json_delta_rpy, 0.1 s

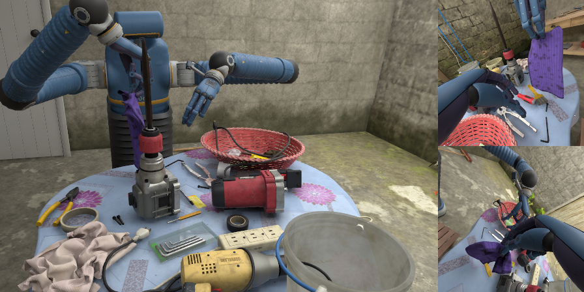R 843 -53 995, 0 0 -100, -24 97 0, 0, tips 15 33 144, 24 49 142, 7 49 142, -9 36 58. L 800 109 892, 7 -46 -89, -95 25 -21, 34, tips 15 -16 145, 24 -66 142, 6 -66 142, -9 -31 71. Camera 1753 -85 1203, -88 28 -38, 28 96 4

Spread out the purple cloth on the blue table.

{}
